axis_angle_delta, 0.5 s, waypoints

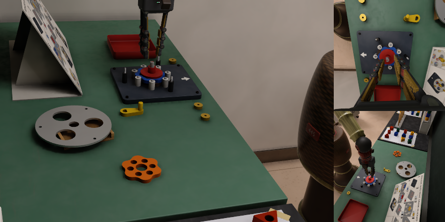R 610 -289 124, 1 0 -100, 100 3 1, 30. Camera 1029 952 693, -31 -80 -51, -95 31 9

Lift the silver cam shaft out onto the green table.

position: -0.7 -0.7 -3.3; rotation: -0.08 0.18 -0.98 3.7
